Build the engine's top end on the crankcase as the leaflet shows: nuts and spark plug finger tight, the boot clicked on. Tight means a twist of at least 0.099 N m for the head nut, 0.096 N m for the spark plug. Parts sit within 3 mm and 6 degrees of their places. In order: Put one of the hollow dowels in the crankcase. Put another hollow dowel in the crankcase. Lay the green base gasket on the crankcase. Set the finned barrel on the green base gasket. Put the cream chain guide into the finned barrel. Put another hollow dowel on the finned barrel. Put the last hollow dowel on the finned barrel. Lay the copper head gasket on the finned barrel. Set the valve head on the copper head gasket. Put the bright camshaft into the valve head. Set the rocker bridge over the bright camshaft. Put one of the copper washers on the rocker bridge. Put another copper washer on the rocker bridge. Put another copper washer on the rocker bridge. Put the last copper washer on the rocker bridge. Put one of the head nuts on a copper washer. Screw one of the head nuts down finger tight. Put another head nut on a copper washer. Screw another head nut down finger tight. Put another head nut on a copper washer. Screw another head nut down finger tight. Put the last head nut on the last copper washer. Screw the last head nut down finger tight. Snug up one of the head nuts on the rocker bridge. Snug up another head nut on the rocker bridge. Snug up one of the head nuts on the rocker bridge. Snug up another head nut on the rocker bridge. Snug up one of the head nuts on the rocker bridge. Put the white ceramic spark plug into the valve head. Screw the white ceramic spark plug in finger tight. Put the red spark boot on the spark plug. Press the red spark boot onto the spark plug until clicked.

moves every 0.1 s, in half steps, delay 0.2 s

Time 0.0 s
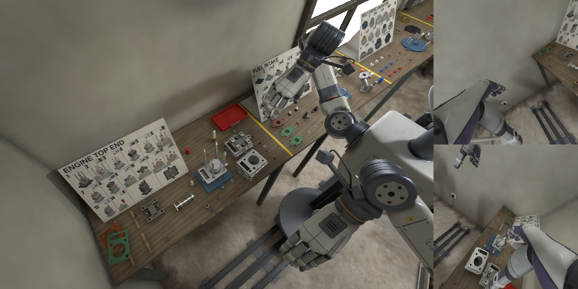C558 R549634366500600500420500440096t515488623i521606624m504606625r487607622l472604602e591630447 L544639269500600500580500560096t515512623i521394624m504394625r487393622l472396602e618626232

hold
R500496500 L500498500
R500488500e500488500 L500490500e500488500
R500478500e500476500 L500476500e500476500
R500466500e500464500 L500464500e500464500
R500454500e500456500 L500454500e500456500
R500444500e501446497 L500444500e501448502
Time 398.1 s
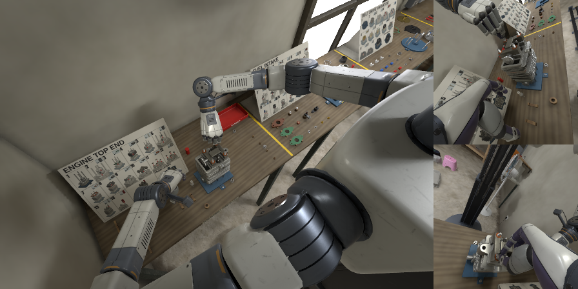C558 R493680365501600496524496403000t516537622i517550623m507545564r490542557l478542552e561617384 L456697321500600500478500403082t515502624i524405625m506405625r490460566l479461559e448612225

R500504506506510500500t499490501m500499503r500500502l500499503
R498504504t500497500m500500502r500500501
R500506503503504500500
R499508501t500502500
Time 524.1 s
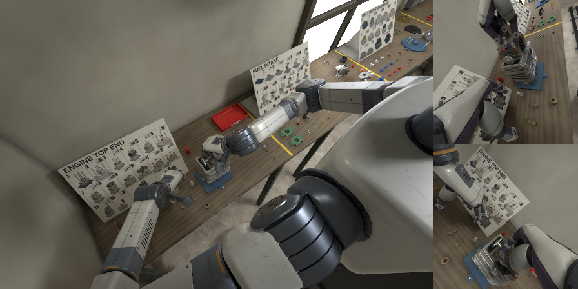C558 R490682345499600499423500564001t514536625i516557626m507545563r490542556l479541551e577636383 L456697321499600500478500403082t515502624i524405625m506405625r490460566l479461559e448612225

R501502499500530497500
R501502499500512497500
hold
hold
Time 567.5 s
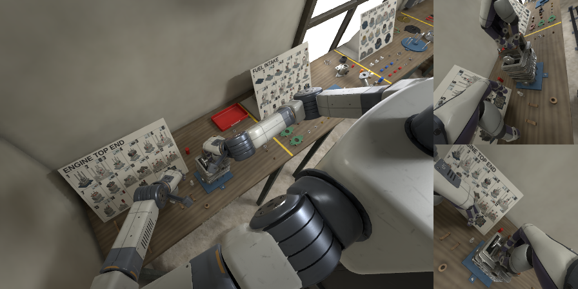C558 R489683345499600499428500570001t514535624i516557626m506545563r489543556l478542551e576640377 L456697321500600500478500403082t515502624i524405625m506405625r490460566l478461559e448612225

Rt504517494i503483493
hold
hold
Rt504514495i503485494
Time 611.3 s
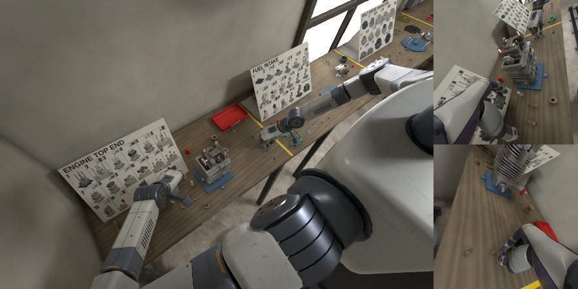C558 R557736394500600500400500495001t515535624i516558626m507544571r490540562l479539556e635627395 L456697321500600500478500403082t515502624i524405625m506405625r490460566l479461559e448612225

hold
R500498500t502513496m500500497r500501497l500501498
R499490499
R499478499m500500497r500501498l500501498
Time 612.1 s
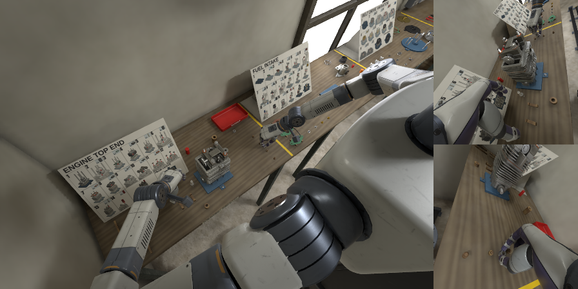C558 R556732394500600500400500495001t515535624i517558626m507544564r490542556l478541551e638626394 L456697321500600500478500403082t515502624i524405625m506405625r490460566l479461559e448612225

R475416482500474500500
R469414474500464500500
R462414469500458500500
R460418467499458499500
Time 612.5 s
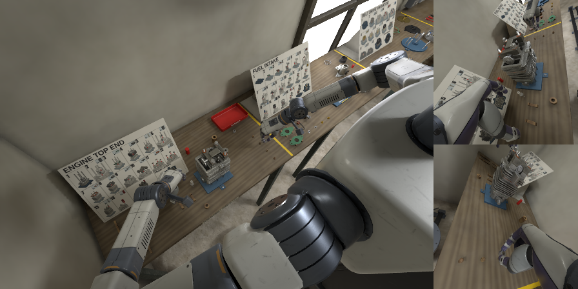C558 R554718392500600500401500485001t515535624i517558626m507545563r490543555l478542550e642619397 L456697321500600500478500403082t515502624i524405625m506405625r490460566l479461559e448612225

R461426468499458499500t504513496
R464434471499458499500
R464440474500458500500
R465444475500458500500
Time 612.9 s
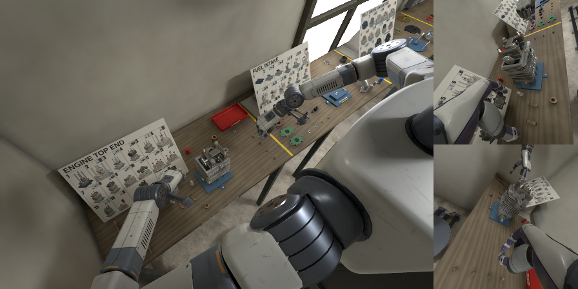C558 R547703386500600500409500459001t515535624i517558626m507545563r490543555l478542550e638612401 L456697321500600500478500403082t515502624i524405625m506405625r490460566l479461559e448612225

R467448477500460500500e457486516
R468452478499458499500e453486515
R471460478499458499500e452490513
R474466481499458499500e453494509
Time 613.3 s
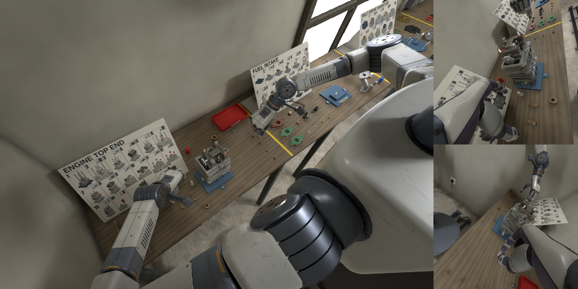C558 R540692381500600501423500436001t517535624i517558626m507545563r490543555l478542550e631610404 L456697321499600500478500403082t515502624i524405625m506405625r490460566l479461559e448612225

R475470480500458500500e452496507
R476470481500460500500e450496506
R475472480500458500500e446496504
R472474482499460499500e442496503
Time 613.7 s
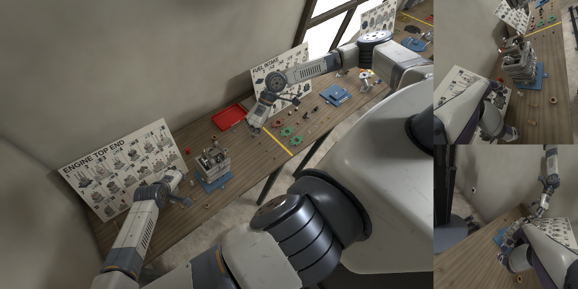C558 R535684378500600500444500417001t517535624i517558626m507545563r490543555l478542550e622608406 L456697321500600500478500403082t515502624i524405625m506405625r490460566l479461559e448612225

R469474482500458500500
R471480481500460500500
R471480478500458500500
R472480477499458499500
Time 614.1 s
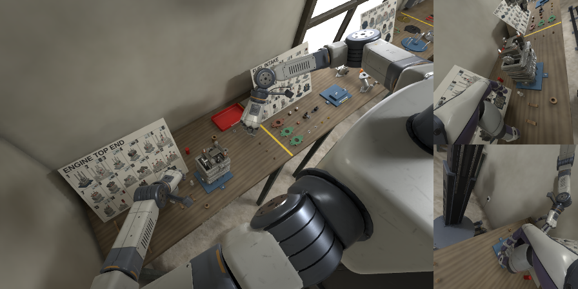C558 R531680374500600500465500406001t517535624i517558626m507545563r490543555l478542550e611607407 L456697321499600500478500403082t515502624i524405625m506405625r490460566l479461559e448612225

R472480477500458500500
R472482480500460500500
R471484481500460500500t501513496i501485494e432488490
R471486481501458499500
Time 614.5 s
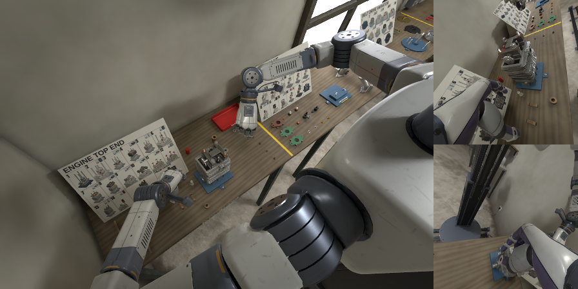C558 R525675370500600500496500400001t517535624i517558626m507545563r490543555l478542550e599607405 L456697321499600500478500403082t515502624i524405625m506405625r490460566l479461559e448612225

R472488480501458499500
R474490478500460500500
R474492478500460500500
R475494480500458500500
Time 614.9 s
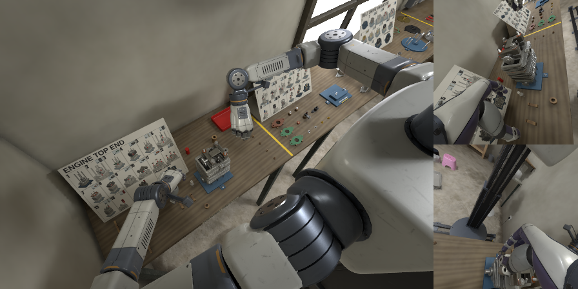C558 R520673366500600500520500402002t517535624i516557625m507545563r490543555l478542550e587605403 L456697321500600500478500403082t515502624i524405625m506405625r490460566l479461559e448612225

R474496481500458500500
R472500480500458500500
R471502481501458499500e437492466
R472502482501458499500e439490465
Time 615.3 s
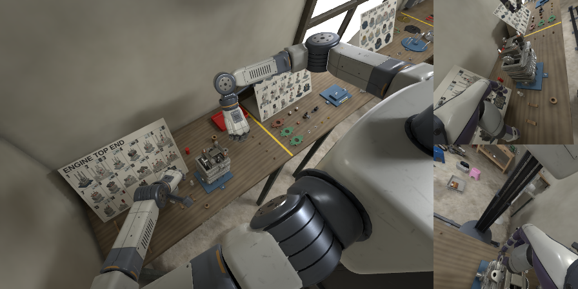C558 R515671362500600500545500411002t517535624i516557625m507545563r490543555l478542550e575605398 L456697321499600500478500403082t515502624i524405625m506405625r490460566l479461559e448612225

R472502482500460500500t500514495i502487495e443492463
R472502482500460500500
R473504484500460500500e453506459
R476504484500460500500e458516459
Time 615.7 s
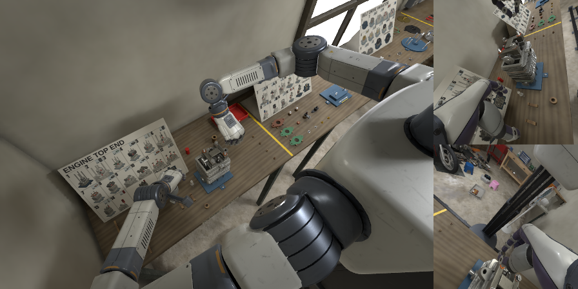C558 R509672359500600500570500429002t517535624i516557625m507545563r490543555l478542550e564604392 L456697321500600500478500403082t515502624i524405625m506405625r490460566l479461559e448612225

R479510484500466500500e465516464
R482516487501470499500e470512465
R487522490501478499500e477514470
R492524491501484499500e485520476
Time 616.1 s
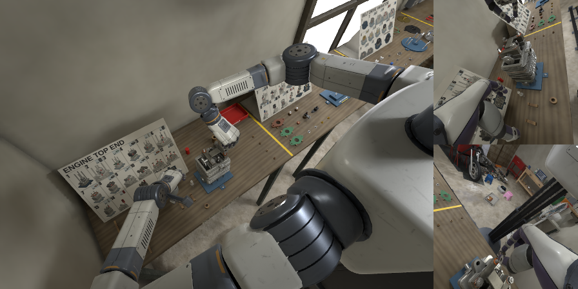C558 R504673355500600499586499449001t516535624i516558625m507545563r490543555l478542550e556606384 L456697321500600500478500403082t515502624i524405625m506405625r490460566l479461559e448612225

R496522496500490500500e492522483
R496516498500494500500e496520487
R497508500
hold
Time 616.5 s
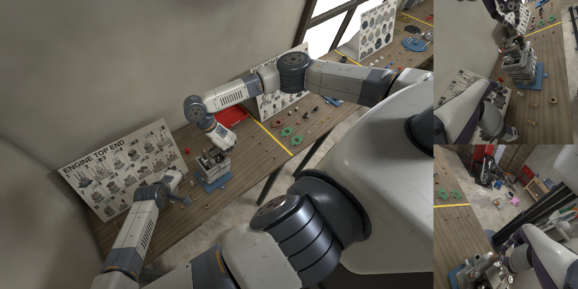C558 R502677354501600500592499460001t516535624i516558625m507545563r490543555l478542550e552610379 L456697321500600500478500403082t515502624i524405625m506405625r490460566l479461559e448613225

R500502500
hold
hold
R500502500t500513496i503486495
R500504500
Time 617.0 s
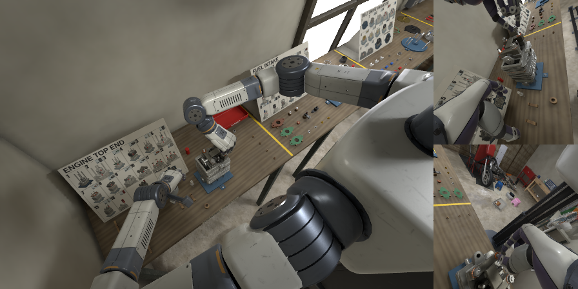C558 R502678354501600500592499461001t516535624i516558625m507545563r490543555l478542550e552611378 L456697321500600500478500403082t515502624i524405625m506405625r490460566l479461559e448612225

R500506500
R500508500
R500508500
R500508500
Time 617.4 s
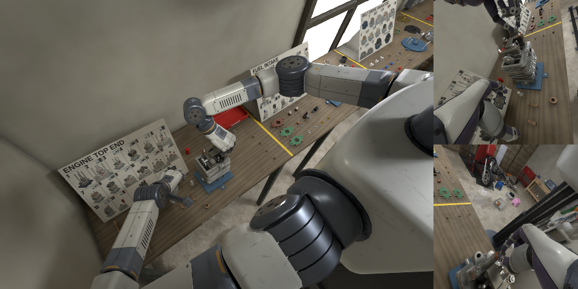C558 R502679354501600500592499461001t515535624i517558625m507545563r490543555l478542550e552611378 L456697321500600500478500403082t515502624i524405625m506405625r490460566l479461559e448612225

R500506500
R501506499
R500506500t503513496
R500506500
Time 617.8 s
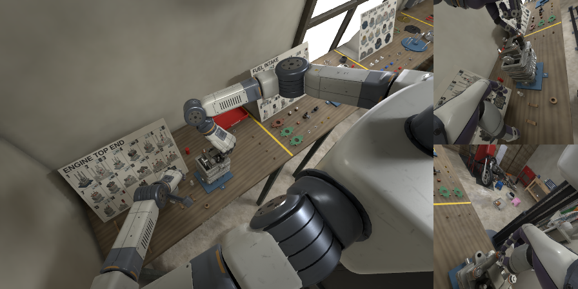C558 R502680354501600500592499461001t514535624i517557625m507545563r490543555l478542550e552612377 L456697321500600500478500403082t515502624i524405625m506405625r490460566l479461559e448612225

hold
R499504499
hold
R500502500
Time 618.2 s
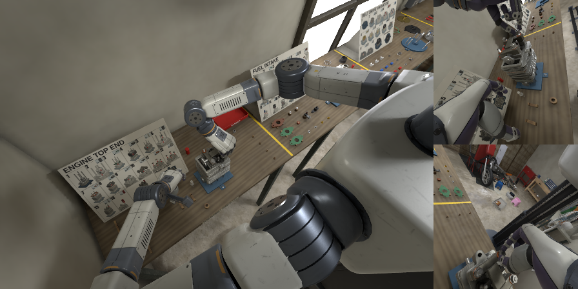C558 R502681354501600500592499461001t515535624i517557625m507545563r490543555l478542550e552613377 L456697321500600500478500403082t515502624i524405625m506405625r490460566l479461559e448612225

hold
hold
Rt504514496i501486495
R500500500500502500500
R500500500500520500500
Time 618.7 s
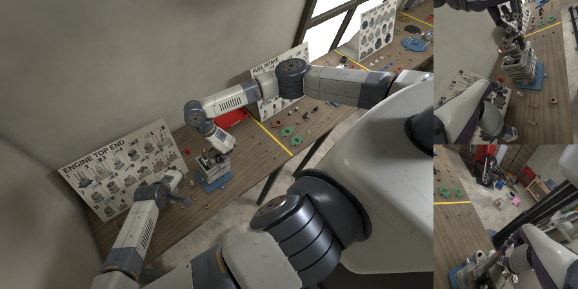C558 R502682354501600500592499461001t515535624i517558625m507545563r490543555l478542550e552613377 L456697321500600500478500403082t515502624i524405625m506405625r490460566l479461559e448612225

R501502501500542500500
R501502501501572501500
R501502501501594501500e557520545
R501502501500608500500e572520553
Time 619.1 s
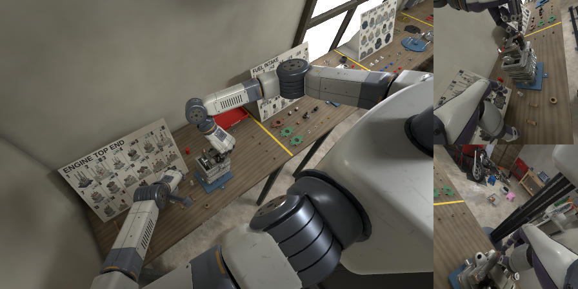C558 R502682353501600500584499446001t516535624i517558626m507545563r490543555l478542550e553614378 L456697321500600500478500403082t515502624i524405625m506405625r490460566l479461559e448612225

R501502501500610500500e582522554
R501502501500612500500e594526554
R501502501501612501500e599524552
R501502501501612501500e599518546
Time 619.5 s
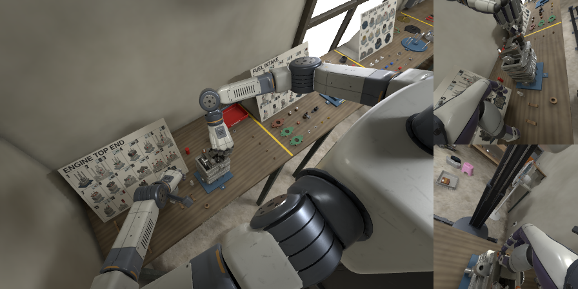C558 R502682353501600501531500405001t516535624i517558626m507545563r490543555l478542550e565618387 L456697321500600500478500403082t515502624i524405625m506405625r490460566l479461559e448612225

R501502501501610501500e595512539
R501502501501610501500e587506530
R501502499500608503500e579514519
R501502499500608503500e578554492
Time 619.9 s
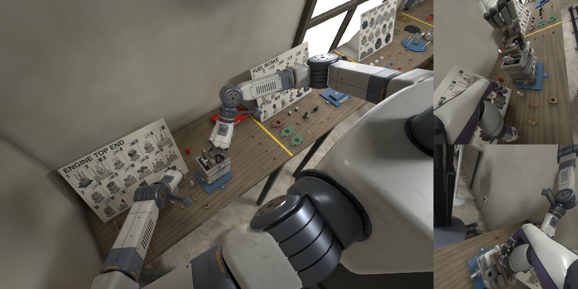C558 R502682354502600501460502408001t516535624i517558626m507545563r490543555l478542550e583621396 L456697321500600500478500403082t515502624i524405625m506405625r490460566l479461559e448612225

R501504499500608503500e572594462
R501504499501610501500e554600446
R501504499503612500500e531586443
R501504499503612500500
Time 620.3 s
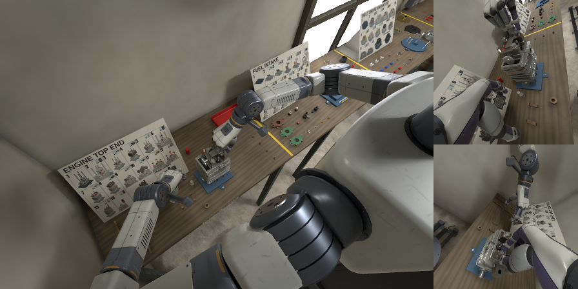C558 R502682354501600500410501456001t516535624i516558626m507545563r490543555l478542550e597630395 L456697321500600500478500403082t515502624i524405625m506405625r490460566l479461559e448612225

R501504499503610500500
R501504499501594501500
R501504499503572500500
R501504499503542500500
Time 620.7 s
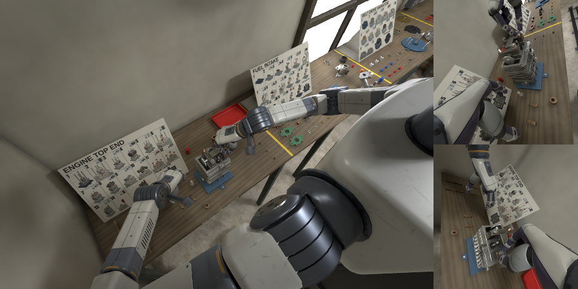C558 R502682354501600500403501526001t516535624i516558626m507545563r490543555l478542550e600644384 L456697321500600500478500403082t515502624i524405625m506405625r490460566l479461559e448612225

R501504499501518499500
Rt502513495
hold
R501504499501500499500
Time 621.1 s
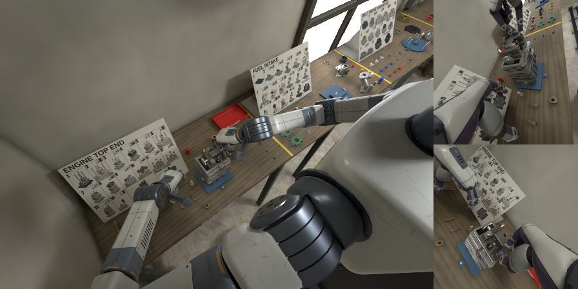C558 R502682354500600500413500550001t517535624i516558626m507545563r490543555l478542550e597650377 L456697321500600500478500403082t515502624i524405625m506405625r490460566l479461559e448612225

hold
hold
Rt501507498i501492497
Rt500501500i500499500
Rt500498500i500502500
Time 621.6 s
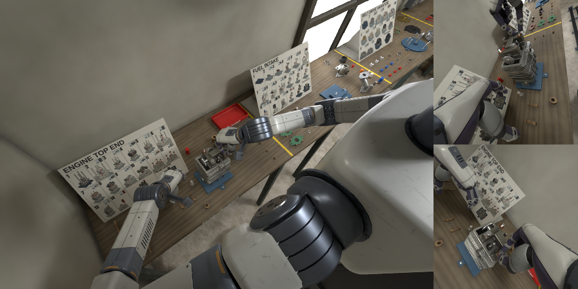C558 R502682354501600500413500550002t517535624i516558626m507545563r490543555l478542550e597651376 L456697321500600500478500403082t515502624i524405625m506405625r490460566l479461559e448612225

Rt500496500i500504500
Rt500493500i499507499m500500502r500499502l500499501
R499500499t499494500i499507499m500498504r500498504l500499503
Ri499504500m500499507r500496505l501498506
Rm500500504r500498506l500499504
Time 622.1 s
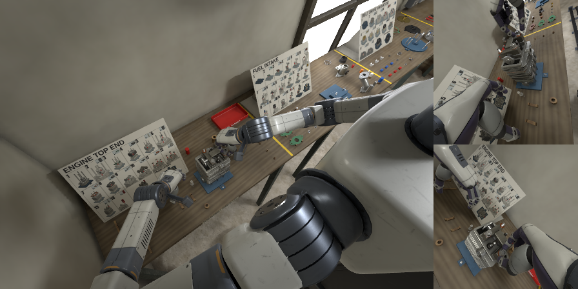C558 R502682354501600500413501550008t516531624i516563626m507545563r490543556l478542551e597651376 L456697321500600500478500403082t515502624i524405625m506405625r490460566l479461559e448612225

R500500500500490500500m500500505
R501500501500472500500m499500505r500500505l501499504
R501498501499446499500r500500503l501499504
R501498501499418499500e524446563
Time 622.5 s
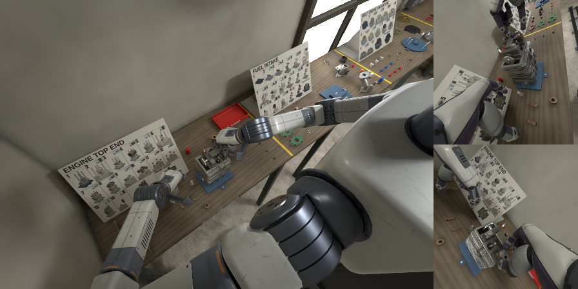C558 R502682353501600500411501546013t516527624i515567626m507543571r490540563l478540556e597651377 L456697321500600500478500403082t515502624i524405625m506405625r490460566l478461559e448612225

R500498500497398500500m500500501e518430574
R500500503497392500500
R499500501497390500500
R499498501497392500500
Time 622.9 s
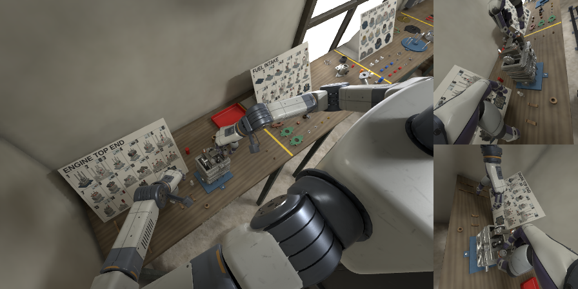C558 R502682353502600501400502494013t516527624i515567626m506543574r490540566l479539560e601642387 L456697321499600500478500403082t515502624i524405625m506405625r490460566l479461559e448612225

R499498501496392501500
R497498500496392501500
R497498500497390500500
R497498500497388500500
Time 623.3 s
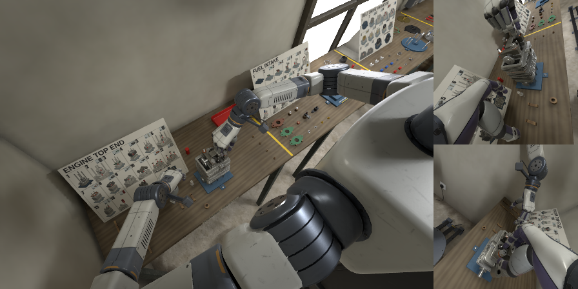C558 R502682354502600501427502431013t516527624i515567626m506543574r490540566l479539560e596629395 L456697321499600500478500403082t515502624i524405625m506405625r490460566l479461559e448612225

R499498499496388498500
R499498499496388498500
R500498497499390499500
R501500499500388500500
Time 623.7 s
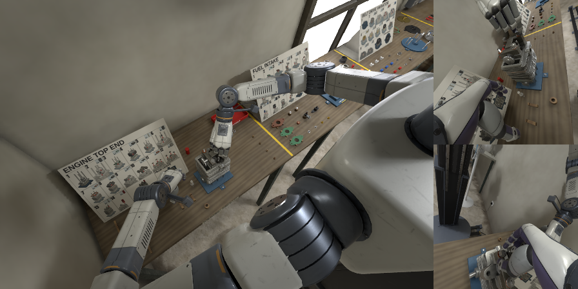C558 R502682354501600500483501401013t516527624i515567626m506543574r490540566l479539560e581626392 L456697321499600500478500403082t515502624i524405625m506405625r490460566l479461559e448612225

R501502499501388499500
R500502500500390497500e413464447
R499500501500398497500
R500500503501414499500
